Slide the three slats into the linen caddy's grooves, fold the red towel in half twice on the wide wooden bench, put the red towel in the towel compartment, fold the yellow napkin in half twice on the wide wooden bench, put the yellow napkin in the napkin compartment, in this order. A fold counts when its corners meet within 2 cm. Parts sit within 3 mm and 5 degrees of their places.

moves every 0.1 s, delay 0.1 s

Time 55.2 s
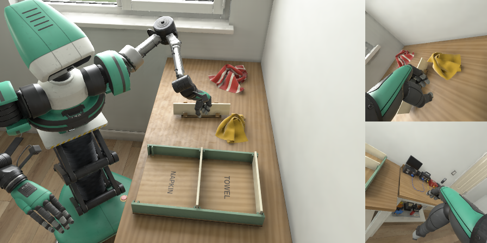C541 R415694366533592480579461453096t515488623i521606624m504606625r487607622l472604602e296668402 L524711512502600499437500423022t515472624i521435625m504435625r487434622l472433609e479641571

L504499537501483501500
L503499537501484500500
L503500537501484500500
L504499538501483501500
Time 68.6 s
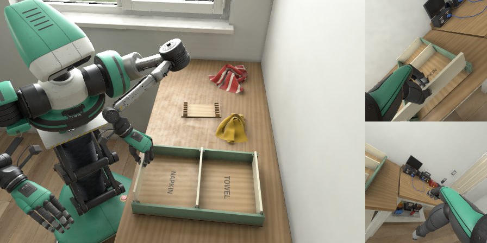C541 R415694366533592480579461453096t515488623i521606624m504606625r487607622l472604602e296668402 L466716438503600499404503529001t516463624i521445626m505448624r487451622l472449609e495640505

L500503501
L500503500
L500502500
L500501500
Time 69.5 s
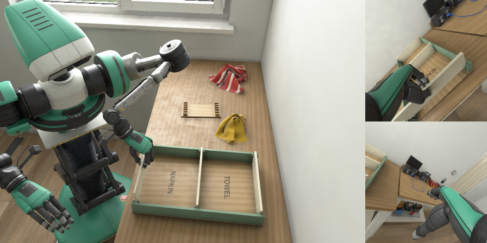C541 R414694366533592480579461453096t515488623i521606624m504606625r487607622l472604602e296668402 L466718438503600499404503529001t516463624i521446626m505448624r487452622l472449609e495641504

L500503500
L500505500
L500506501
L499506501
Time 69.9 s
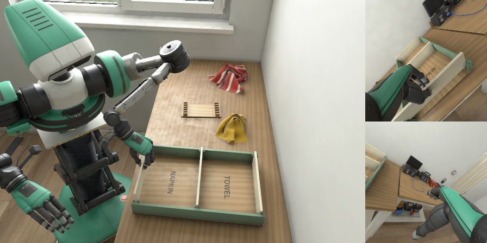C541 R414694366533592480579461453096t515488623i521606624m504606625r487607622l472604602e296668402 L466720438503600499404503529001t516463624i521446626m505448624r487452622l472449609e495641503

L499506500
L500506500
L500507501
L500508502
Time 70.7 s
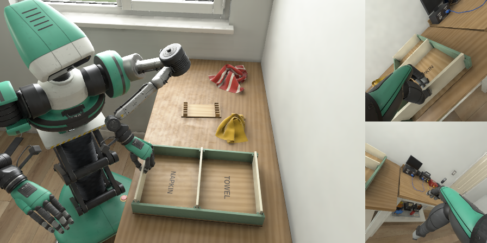C541 R414694366533592480579461453096t515488623i521606624m504606625r487607622l472604602e296668402 L466726438503600499404503530001t516463624i522446626m505448624r488452622l472449609e495643501

L500506502
hold
L499503501
hold
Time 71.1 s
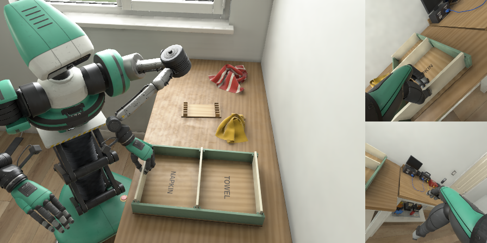C541 R414694366533592480579461453096t515488623i521606624m504606625r487607622l472604602e296667402 L466727438502600497404503529001t516463624i522446626m504448624r487452622l472449609e496645501

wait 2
Lt499481493i498514494m500504498r501503498
Lt499500500i500501500m500501500r500501500
Lt500501500i500499500m500499500r500499500l500499500
Lt500501500i501498500m500498500r500498500l500498500
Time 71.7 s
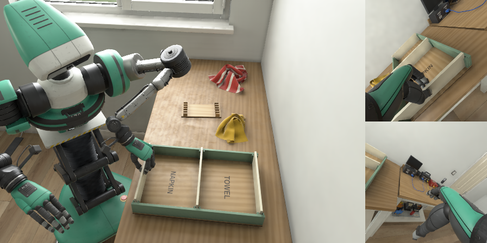C541 R414694366533592480579461453096t515488623i521606624m504606625r487607622l472604602e296667402 L466727438502600497404503529005t516466624i521444626m504448624r487451622l472449609e496645501

L500502501t500501500i500498500m500497500r500497500l500497500
Lt500502500i500498500m500497500r500497500l500496500
Lt500508499i500491499m500490500r500489500l499489500
Lt499508500i500490499m500489501r500484500l500487500
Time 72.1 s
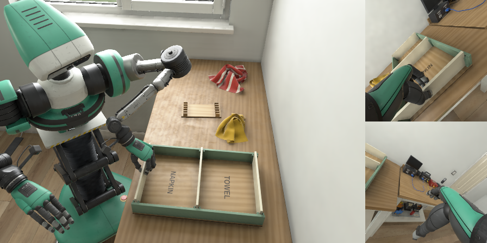C541 R414694366533592480579461453096t515488623i521606624m504606625r487607622l472604602e296667402 L466728438502600498404502529011t516468624i522441626m504443624r487446622l472444609e496645501

Lt499505500i500492500r500487500
Li499497500l501493500
hold
hold
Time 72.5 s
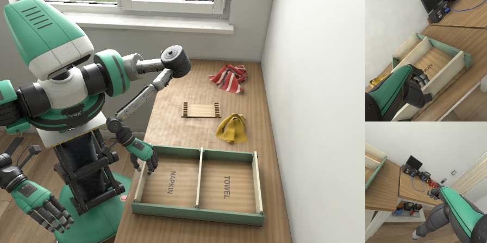C541 R414694366533592480579461453096t515488623i521606624m504606625r487607622l472604602e296667402 L466728438502600498404502529024t515473624i521433625m504434625r487433622l473432609e496645501

Ll500499500
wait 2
L500495500
L501488500m500499500r500499500l500499500
L501478500
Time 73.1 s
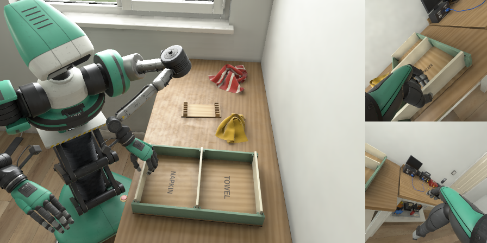C541 R415694366533592480579461453096t515488623i521606624m504606625r487607622l472604602e296667402 L466727438502600498404503530024t515473624i521433625m504434625r487433622l473431609e496644502

L502469501501501500500t500502500i500498500m500497500r500497500l500497500
L508464505501504500500l500498500e503491528
L516465509500508500500t500503500i500497500m500497500r500497500l500497500
L524472514500512500500t500503500i500496500m500497500r500497500l500497500
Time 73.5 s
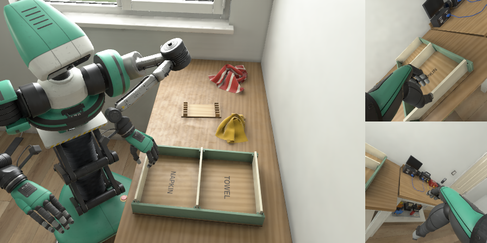C541 R414694366533592480579461452096t515488623i521606624m504606625r487607622l472604602e296668402 L469712440502600498406502535029t515475624i521431625m504431625r487430622l473429609e497640514

L531478516501515500500
L533484518501516500500t500504500i500496500m500496500r500496500l500496500
L533485517501516500500r500498500
L532485517501516500500t500506500i500495500m500495500r500495500l500495500
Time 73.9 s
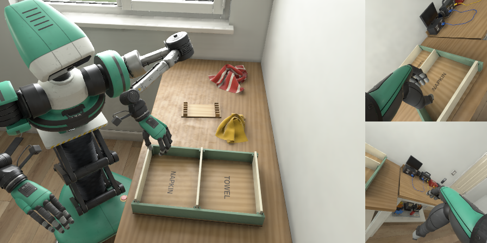C541 R415694366533592480579461453096t515488623i521606624m504606625r487607622l472604602e296668402 L481704447501600498415502553036t515478624i521427625m504428625r487427622l473425609e499649539

L532485517501516500500t500503500i500498500m500498500r500498500l500498500
L529486516501515500500t500505500i500496500m500495500r500495500l500496500
L525487514501513500500t500502500i500498500m500498500r500498500l500498500
L518491510501509500500t500503500i500497500m500497500r500496500l500497500
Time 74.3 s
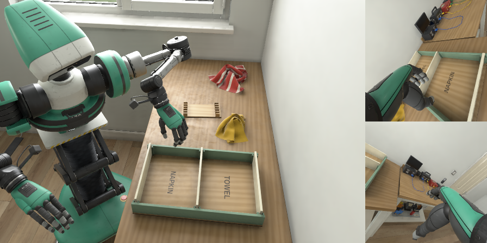C541 R415694366533592480579461453096t515488623i521606624m504606625r487607622l472604602e296668402 L494698454500600500430500571045t515483624i521423625m504423625r487423622l473421609e497662556

L511495505500505500500l500498500
L505498502
Lm500499500
hold
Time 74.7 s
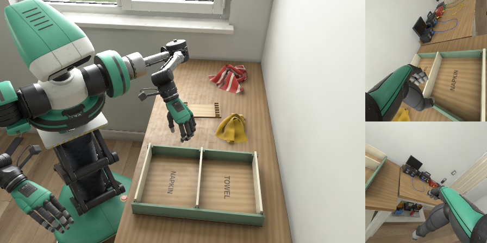C541 R414694366533592480579461453096t515488623i521606624m504606625r487607622l472604602e296668402 L499696456500600500435500576049t515485624i521421625m504421625r487420622l473418609e496665558

hold
L498500496500501500500
L496500490500503500500
L492500479500505500500
L489501470500507500500r500501500e507478474
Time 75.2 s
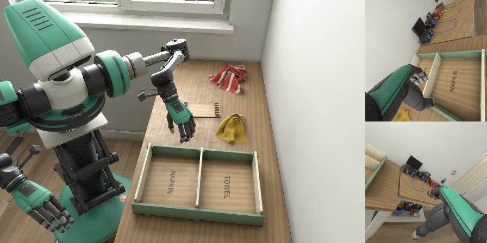C541 R415694366533592480579461453096t515488623i521606624m504606625r487607622l472604602e296668402 L497696451500600500438500578049t515485624i521421625m504421625r487420622l473418609e497661554

L487501461500509500500
L486500456500511500500
L486499454500511500500
L485501453499511500500m500501500e502481456
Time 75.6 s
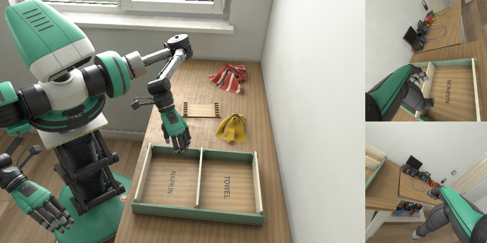C541 R415694366533592480579461453096t515488623i521606624m504606625r487607622l472604602e296668402 L491697433500600501450499587049t515485624i521421625m504421625r487421622l473418609e499648538

L484501453499511500500
L483500454499511500500
L483501455499511500500
L482501455499511500500l500501500
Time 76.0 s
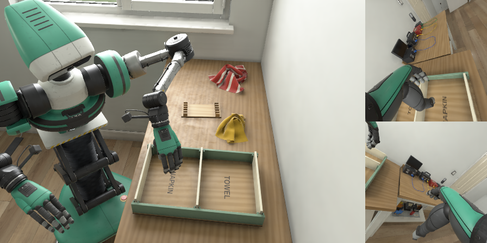C541 R415694366533592480579461453096t515488623i521606624m504606625r487607622l472604602e296668402 L485697415500600501464499593049t515485624i521421625m504421625r487421622l473418609e498642518

L482501455499511500500
L483501456498511500500e491503460
L485500460498510500500
L486500465499508500500e496519467
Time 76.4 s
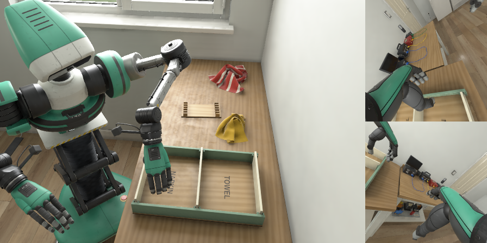C541 R414694366533592480579461452096t515488623i521606624m504606625r487607622l472604602e296668402 L477698394500600501481499598049t515485624i521421625m504421625r487421622l473419609e494642500

Re500496501 L488498474499507500500e504538474
L496500486e508548484
Le506535493
L503500499
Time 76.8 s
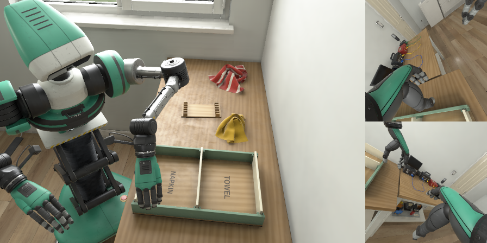C541 R414694366533592480579461453096t515488623i521606624m504606625r487607622l472604602e296668402 L474698387500600500487500599049t515485624i521421625m504421625r487421622l473419609e496658492

hold
hold
hold
hold
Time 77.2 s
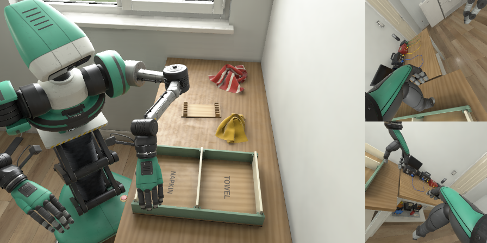C541 R414694366533592480579461453096t515488623i521606624m504606625r487607622l472604602e296667402 L475698387500600500487500599049t515485624i521421625m504421625r487421622l473419609e496658492

L501499500
L503499502500500499500
L508498505501499498500
L513498509502498496500e502492508
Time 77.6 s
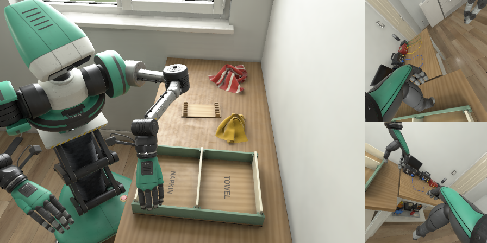C541 R414694366533592480579461453096t515488623i521606624m504606625r487607622l472604602e296667402 L477697388502600500487500599049t515485624i521421625m504421625r487421622l473419609e497658493

L520497512502498493500
L526495516503497491500e502485513
L531493521504496490500e502481516
L536492526505496490500e502481521
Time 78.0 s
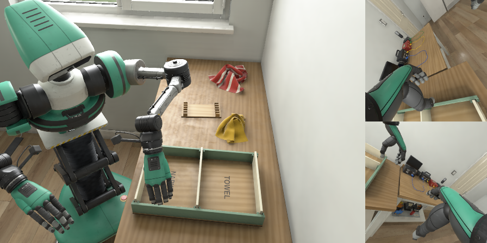C541 R415693366533592480579461453096t515488623i521606624m504606625r487607622l472604602e296667402 L486696393512599504483498598049t515485624i521421625m504421625r487421622l473419609e498652499

L540492531506495489500e502482523
L544490536506493488500e501480527
L547489541507492489500e500480530
L548488547507491490500e498481534
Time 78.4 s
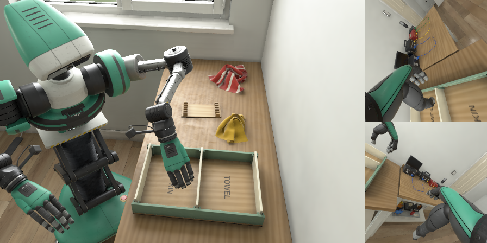C541 R414694366533592480579461453096t515488623i521606624m504606625r487607622l472604602e296667402 L504692408527595514473493596049t515485624i521421625m504421625r487421622l473419609e498644511

L548488554508490491500e497483537
L546490559508490492500e497488539
L542491562508489494500e496490541
L537495565507489497500e495495542
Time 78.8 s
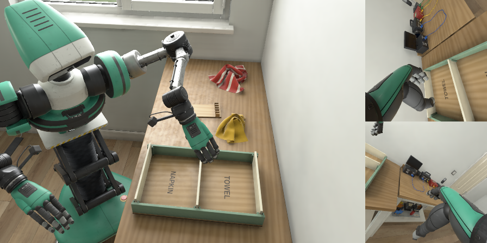C541 R415693366533592480579461453096t515488623i521606624m504606625r487607622l472604602e296667402 L525687433535589529459487590049t515485624i521421625m504421625r487421622l473419609e497638528

L532497565505489500500e494501544
L527499562502490502500e495509544
L522503556499490504500e496517542
L514507548497492506500e496523538
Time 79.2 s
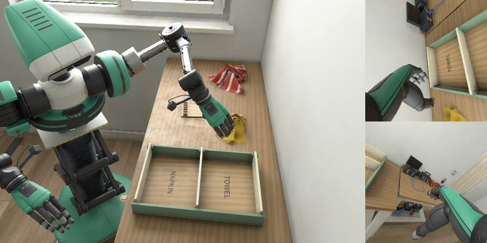C541 R415693366533592480579461453096t515488623i521606624m504606625r487607622l472604602e296667402 L539687463528588538444483581049t515485624i521421625m504421625r487421622l473419609e494642548

L507513538496495508500e497529533
L501516527495497509500e499534526
L495517516493500510500e500536520
L489518504492502510500
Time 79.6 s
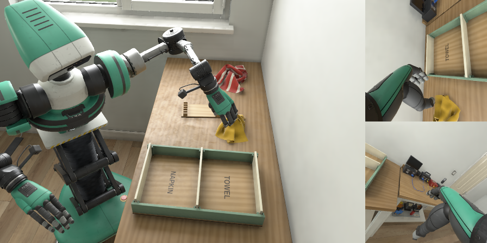C541 R415694366533592480579461453096t515488623i521606624m504606625r487607622l472604602e296667402 L539693475516593532442483580049t515485624i521421625m504421625r487421622l473419609e494658560

L485516494492505509500
L481515486492507509500e503536498
L478511478492509508500
L475507473493510506500
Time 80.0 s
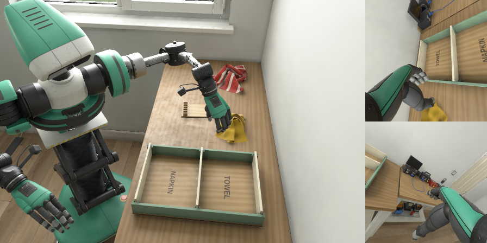C541 R415694366533592480579461452096t515488623i521606624m504606625r487607622l472604602e296668402 L530701469504598517453487587049t515485624i521421625m504421625r487421622l473419609e495670561

L473501471493511505500
L472500471493511504500
L473497471493511503500
L474495472494511502500
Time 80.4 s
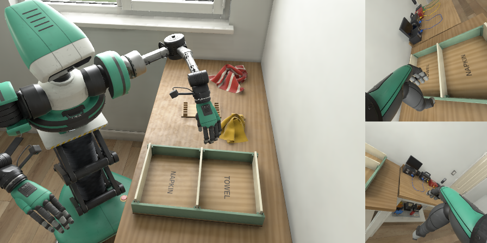C541 R414693366533592480579461453096t515488623i521606624m504606625r487607622l472604602e296668402 L519701456500600508469493595049t515485624i521421625m504421625r487421622l473419609e494655558

L475494474495510502500
L477493478496509501500
L481493482496508500500
L485494487497506500500
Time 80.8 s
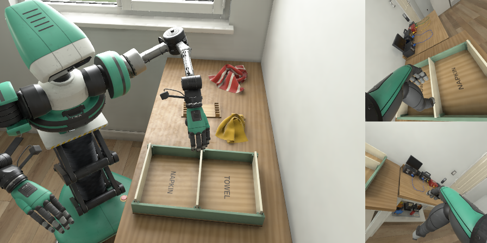C541 R414694366533592480579461453096t515488623i521606624m504606625r487607622l472604602e296668402 L509699446500600502483498598049t515485624i521421625m504421625r487421622l473419609e494648553

L489496491498504500500
L494498495
L498499498499501500500
hold
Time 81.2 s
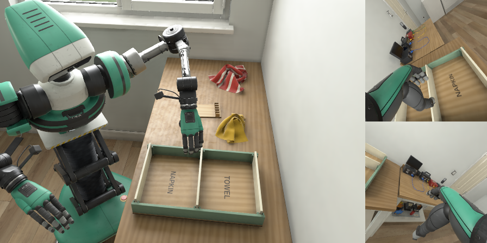C541 R415694366533592480579461453096t515488623i521606624m504606625r487607622l472604602e296668402 L506698443500600500487500599049t515485624i521421625m504421625r487421622l473419609e494646551

hold
hold
L501499501
L504499502499498500500
L509498505499496501500
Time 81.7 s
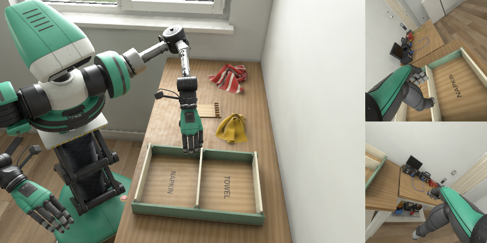C541 R414694366533592480579461453096t515488623i521606624m504606625r487607622l472604602e296668402 L506697444500600500486500599049t515485624i521421625m504421625r487421622l473419609e494647552

L513498507498495502500e499507508
L517498509497494503500
L520499511497492503500e499514512
L522501512496491504500
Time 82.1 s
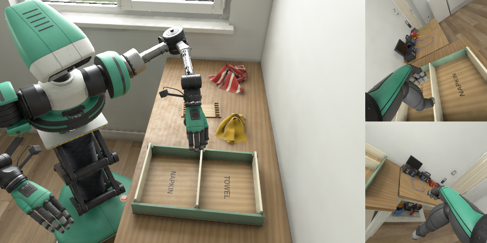C541 R414694366533592480579461453096t515488623i521606624m504606625r487607622l472604602e296668402 L513697447497600496478503597049t515485624i521421625m504421625r487421622l473419609e494652556

L522502512495490505500e500521512
L521505511495490506500
L520507509495491507500e500526507
L516512505495492509500
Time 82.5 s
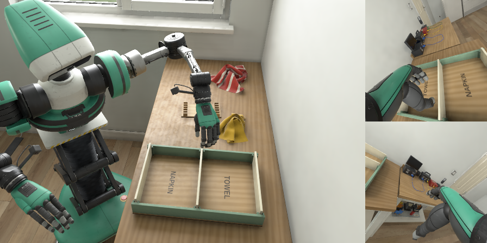C541 R414693366533592480579461453096t515488623i521606624m504606625r487607622l472604602e296668402 L522698452490599487463508593049t515485624i521421625m504421625r487421622l473419609e494663561

L512513498495493510500e503533499
L507514492495494510500e505535492
L500517486496496510500e506536487
L494516477496499509500e507534479
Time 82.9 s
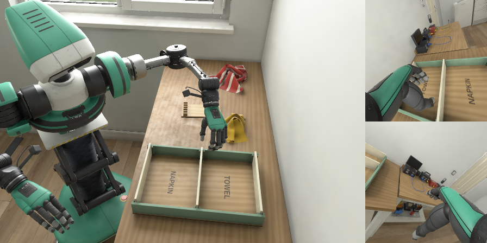C541 R415693366533592480579461453096t515488623i521606624m504606625r487607622l472604602e296668402 L525705449475594477453509588049t515485624i521421625m504421625r487421622l473419609e496678558

L487514468497501509500e508531472
L481510461498503508500e509524466
L474509456499505506500e509520460
L469502452500507504500e508514456
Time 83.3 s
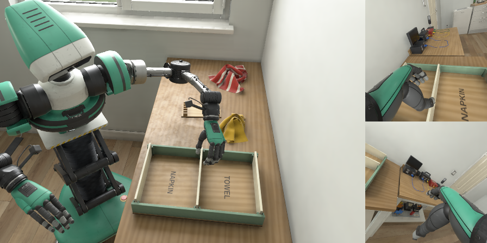C541 R415694366533592480579461453096t515488623i521606624m504606625r487607622l472604602e296668402 L517710432463590476456506590049t515485624i521421625m504421625r487421622l473419609e500690544

L464497451501508502500e507506453
L460494451501508499500e506500452
L458490453502509496500e504493453
L458488457503509493500e502487453
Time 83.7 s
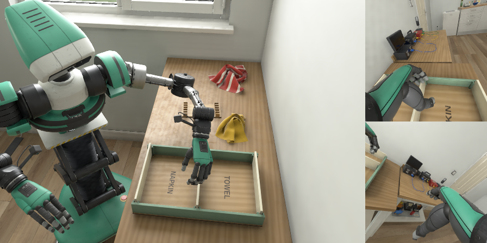C541 R415694366533592480579461453096t515488623i521606624m504606625r487607622l472604602e296668402 L503709413460590482466503594049t515485624i521421625m504421625r487421622l473419609e503690522

L460486462503508491500e499482456
L462486466503507490500e497478459
L465486471503507489500e495475463
L469487475503506488500e493475467
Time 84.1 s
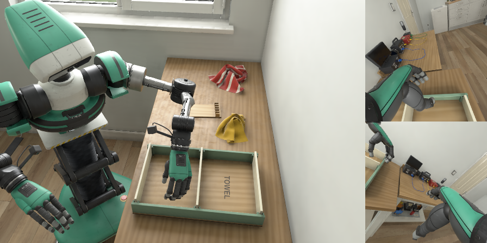C541 R414694366533592480579461453096t515488623i521606624m504606625r487607622l472604602e296668402 L485703396472596493480501598049t515485624i521421625m504421625r487421622l473419609e502681504

L474487479503504488500e492475471
L479488483502503488500e492476476
L482489487501503489500e492478481
L486490490501502490500
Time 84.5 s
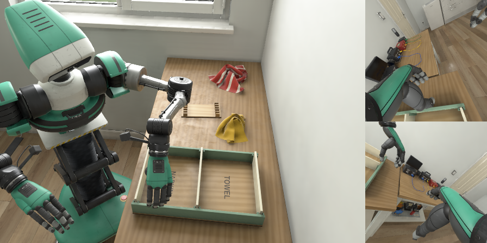C541 R414694366533592480579461453096t515488623i521606624m504606625r487607622l472604602e296668402 L476698388489599498486500599049t515485624i521421625m504421625r487421622l473419609e498671493

L490492492501501492500e493484488
L493494494501501494500
L496495496500500495500
hold
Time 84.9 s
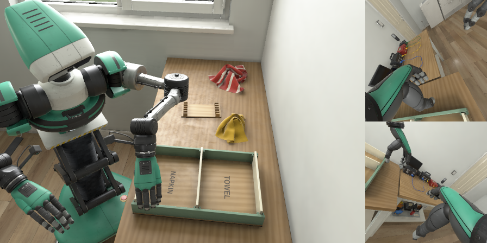C541 R414694366533592480579461453096t515488623i521606624m504606625r487607622l472604602e296668402 L473695385500600500487500599049t515485624i521421625m504421625r487421622l473419609e496665488

L499499500
hold
hold
hold
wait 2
